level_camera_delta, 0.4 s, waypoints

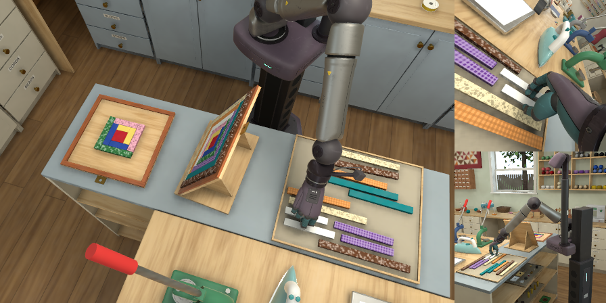R 251 983 289, 0 100 0, -29 0 -96, 21, tips 15 29 124, 23 65 125, 6 65 125, -10 40 66, -22 39 60. Base. Camera 1894, 1 89 45, 100 -1 0

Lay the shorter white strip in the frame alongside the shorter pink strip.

R500502500500500500511t500494501i501505500m500506500r500500500l500500500 B500500500
